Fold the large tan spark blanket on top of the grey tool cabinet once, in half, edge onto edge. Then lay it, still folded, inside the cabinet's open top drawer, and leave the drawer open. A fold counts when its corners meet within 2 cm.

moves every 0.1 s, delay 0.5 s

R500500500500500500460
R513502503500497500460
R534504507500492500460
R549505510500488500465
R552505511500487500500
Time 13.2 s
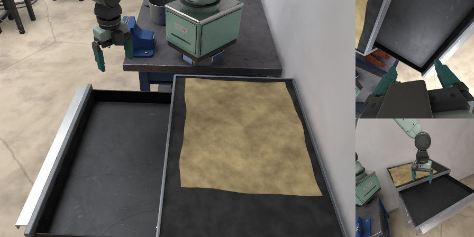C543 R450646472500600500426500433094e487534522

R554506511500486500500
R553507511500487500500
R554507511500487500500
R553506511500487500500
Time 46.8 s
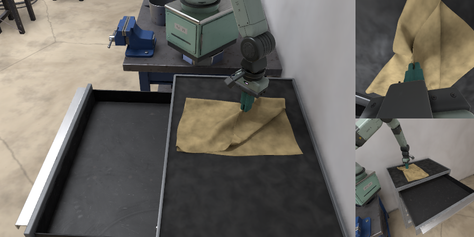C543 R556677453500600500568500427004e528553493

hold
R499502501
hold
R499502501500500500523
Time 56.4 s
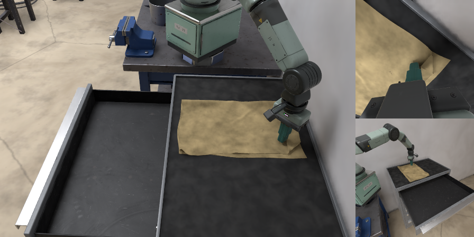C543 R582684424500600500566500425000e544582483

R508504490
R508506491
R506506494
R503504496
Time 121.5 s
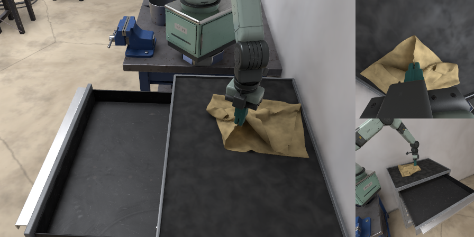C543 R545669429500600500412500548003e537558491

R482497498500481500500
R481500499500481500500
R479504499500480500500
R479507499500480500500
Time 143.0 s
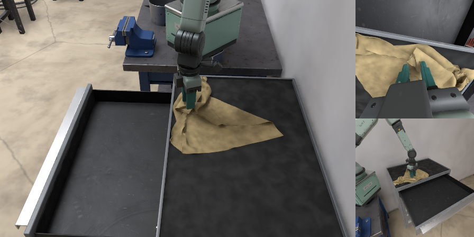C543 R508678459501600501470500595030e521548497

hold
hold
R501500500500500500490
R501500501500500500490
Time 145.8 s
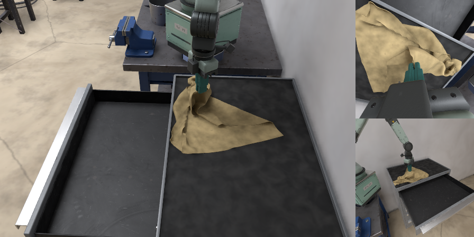C543 R519664461501600500446500584003e527538506

R520489508500481500500
R521491509501481500500
R522494510501482500500
R522495510500482500500
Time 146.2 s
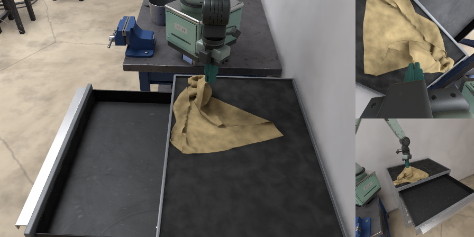C543 R527656464500600500425500566003e529533513

R523497510500481500500
R523497510500481500500
R523497510500481500500
R524497510500481500500
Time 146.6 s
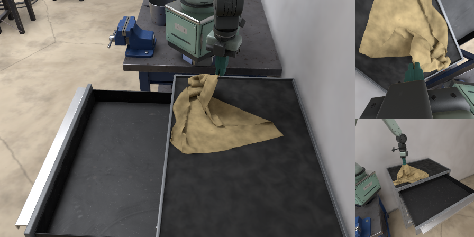C543 R535651467500600500410500543003e530529518

R523498510500481500500
R522499511500481500500
R522501511500481499500
R521503510500481500500
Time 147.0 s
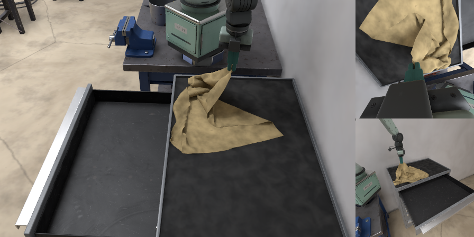C543 R544650472500600500402500518003e532528521

R523505511500481500500
R525507512500481500500
R526512512500481500500
R527516512500481500500
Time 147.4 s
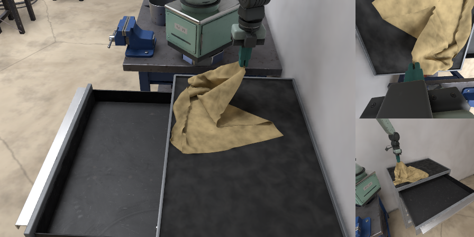C543 R554649476500600500400500490003e535527524

R528520513500481500500
R527521512500482499500
R527522512500482499500
R526522512500481500500
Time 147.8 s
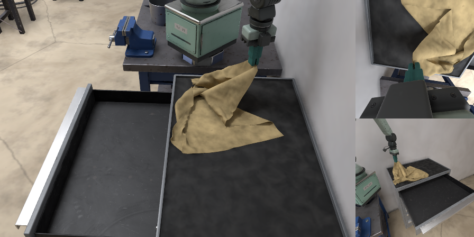C543 R563651481500600500407500464003e538527524

R527523512500481500500
R525522511500482500500e518516489
R516515508500488500500
hold
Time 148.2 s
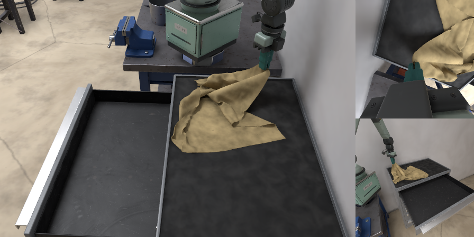C543 R574660486500600500420500441003e545531520

hold
hold
hold
hold
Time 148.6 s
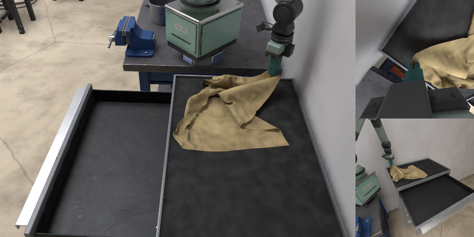C543 R584668490500600500436500423003e553538516

R505509501500499500500
R510519503500498500500
R513524505500497500500
R513524505500497500500
R510521504500498500500
R507518503500498500500
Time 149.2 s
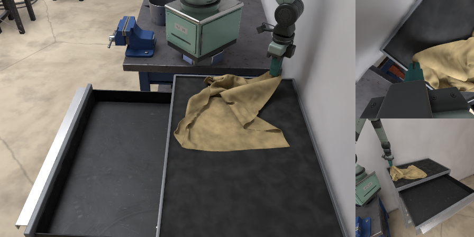C543 R585669491500600500439500421003e554539515

R504515502
R501512500
R499507500
hold
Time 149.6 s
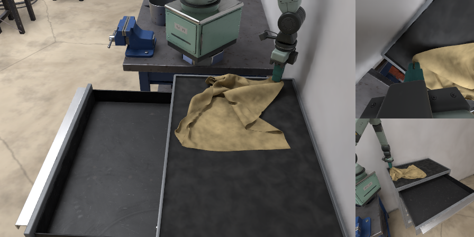C543 R590678493500600500442500419003e561545512

hold
hold
R500501501500500500525
R501501501
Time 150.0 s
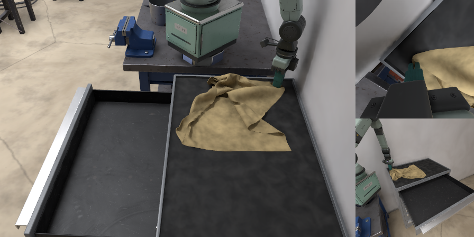C543 R592685493500600500443500418003e566550511

R501501502
R502501502
hold
R501499501
R500493501
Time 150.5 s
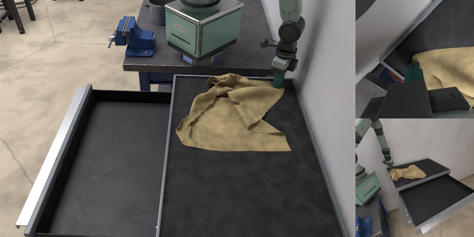C543 R592685493500600500443500418003e566550511

R499485501
R493473500
R487465500
R477465500500497500500
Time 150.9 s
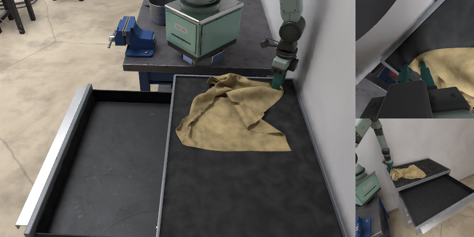C543 R593685494500600500443500418029e567550511

R468471500500492500500
R460483499500487500500
R454491498500485500500
R452496499501484500500
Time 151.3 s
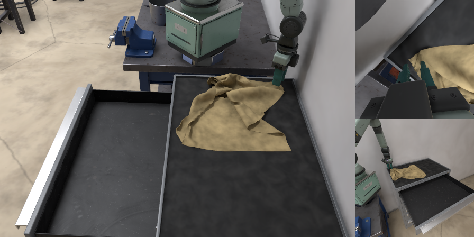C543 R592679494500600500443500418028e563546513

R449496499500483501500
R450497499500482501500
R451496498500483500500
R451496499500483500500
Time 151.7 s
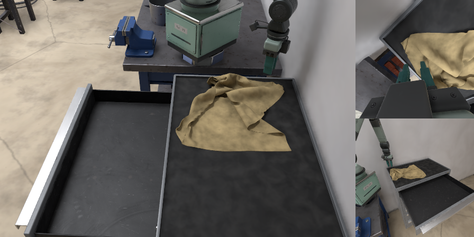C543 R579667494500600500452500412028e550535517

R454497499500484500500
R471499500500489501500
hold
hold
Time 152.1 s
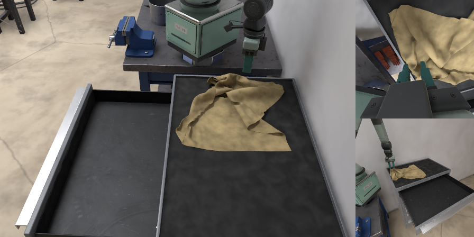C543 R559666493500600500474500403028e536532516

hold
R493502500500494500494
R486505500500486500500
R482507500500483500500
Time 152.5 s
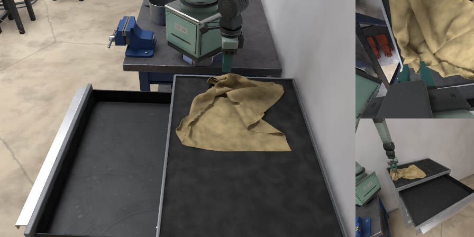C543 R543664493500600500494500400028e522530517

R482507500500483500500
R482507500500483500500
R482506500500482500500
R483507500500482500500
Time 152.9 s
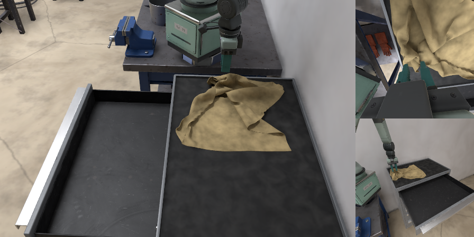C543 R541665493500600500499500400028e522530516

R485509500500484500500
R489513500500489500500
R494516499500495500500
R498519500500498500500
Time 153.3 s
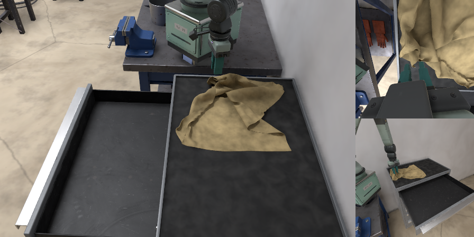C543 R534668493500600500524500403022e516532514

R499520500
R500521500
R500520499
R500513499
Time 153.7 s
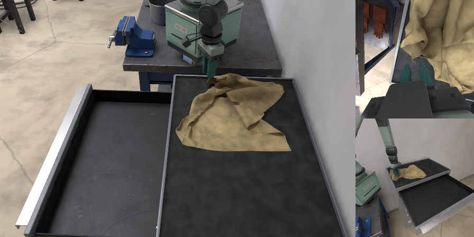C543 R527672493500600500544500410022e513534511

hold
hold
hold
R501500501500500500478
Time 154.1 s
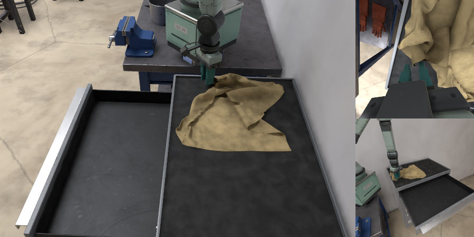C543 R527680493500600500546500411022e521540504

R501501501
R502502501
hold
R501501501
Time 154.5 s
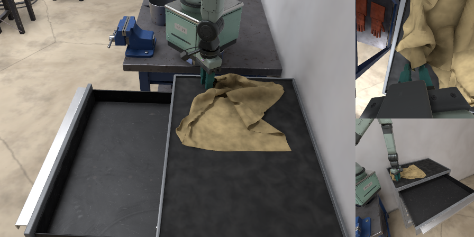C543 R527683492500600500546500411022e526543501

R500500501
R496494501
R492486501500501500500
R488483501500505500500
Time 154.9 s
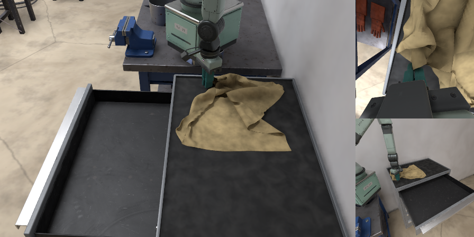C543 R527684493500600500546500411005e528543501

R487485502500509500500
R485487503500514500500
R484489504500518500500
R483490505501519500500
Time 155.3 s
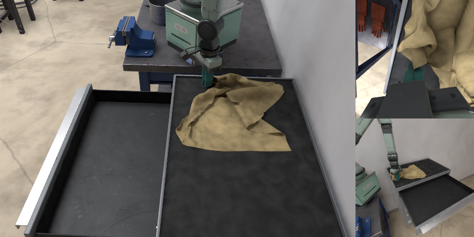C543 R526682493500600500546500411005e527543502

R483489504500520500500
R484489504500519500500
R483489504500520500500
R483489505501520500500
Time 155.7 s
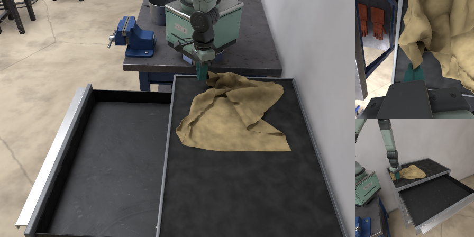C543 R522676494500600500535500406005e515537508

R483489505500519500500
R483489505500519500500
R484490504500518500500
R490494502500512500500
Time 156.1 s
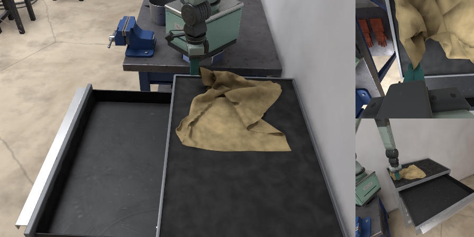C543 R514671496500600500504500400005e507534513

hold
hold
R500500500
hold
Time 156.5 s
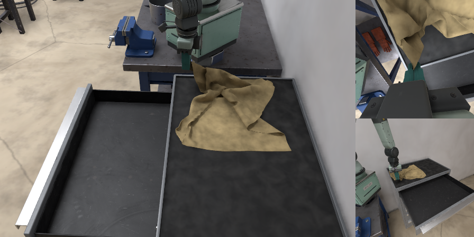C543 R507667497500600500480500402005e501530520

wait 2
R498511500
R496522500
R495528500
R495527500
R497524500
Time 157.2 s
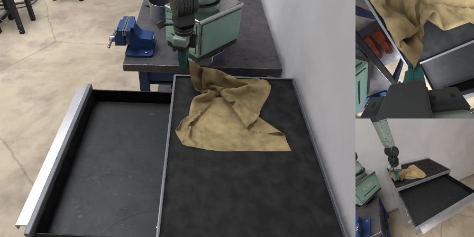C543 R505666498500600500470500405005e499529523

R498520500
R499518500
R499517500
R500510500
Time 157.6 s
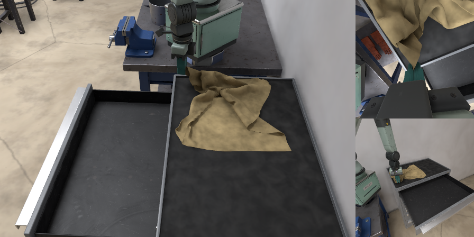C543 R503673498500600500470500405005e501534514

hold
hold
hold
hold
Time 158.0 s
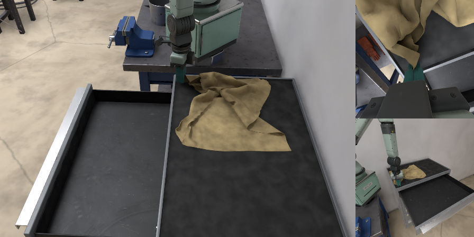C543 R502683498500600500470500405005e506542504

R500499500500500500521
R500498500
R501497500
R501495500
R500483500
R500469500
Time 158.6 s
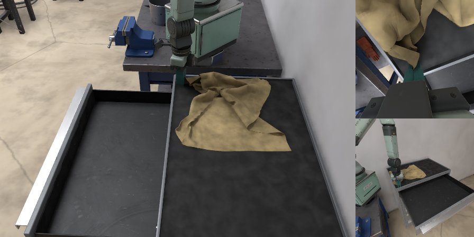C543 R503685498500600500470500405005e508544501

R502463498
R506464494501499500500
R519471483501494500500
R532479471500488500500
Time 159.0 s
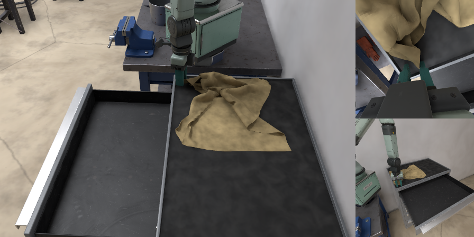C543 R503683498500600500470500405026e508543503

R539487465500485500500e505503493
R542490462500485500500
R542492461500485499500
R541493462500485499500
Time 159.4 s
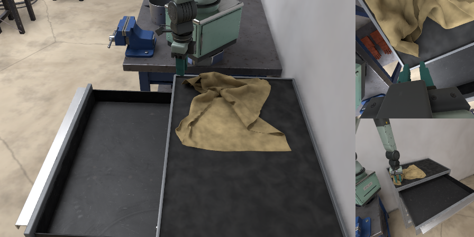C543 R504670497500600500470500405026e500532518

R540495462500485500500
R540496461500486500500
R541498460500486500500
R539500460499486499500
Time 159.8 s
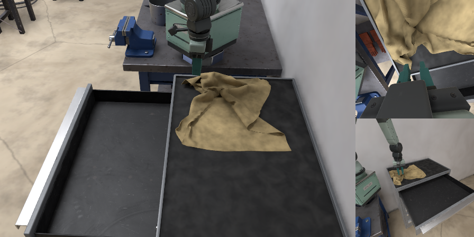C543 R516663486499600500486500401026e501532518

R538504462499486499500
R537508462499487500500
R536512463500488500500
R536514463500488500500
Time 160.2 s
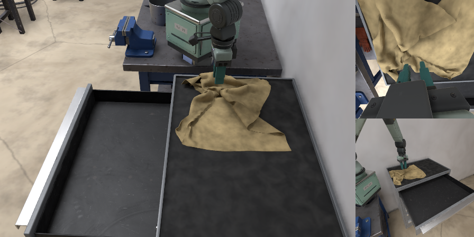C543 R536660468499600501510501400026e506538509

R534516463499489500500e518539474
R533516462499489500500e520540476
R532518461499488500500
R534517462499488500500
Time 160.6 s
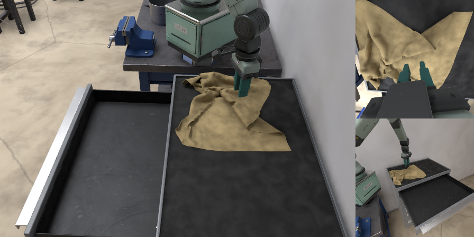C543 R552662452500600500529500404026e512548498

R534517462499488500500
R532515465500489499500
R521511477500493499500
R507504492499497500500
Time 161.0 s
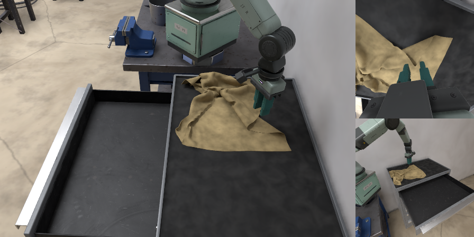C543 R566668437500600500544501410026e520563487

hold
hold
R499509500500508500474
R498518501500516500500
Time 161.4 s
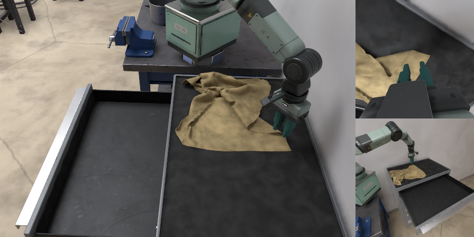C543 R580675422500600501559501419026e534583481

R497522501500518500500
R497519501500515500500
R498515500500509500500
R500509499
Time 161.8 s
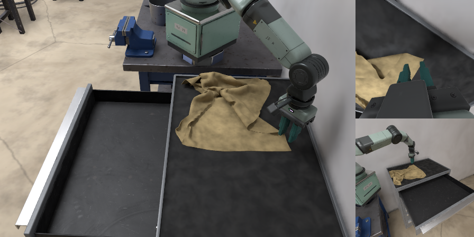C543 R582676420500600500561500421026e536586480

R501505495499501500500
R501503490499500500500
R503503481497500499500
R504502473495500498500
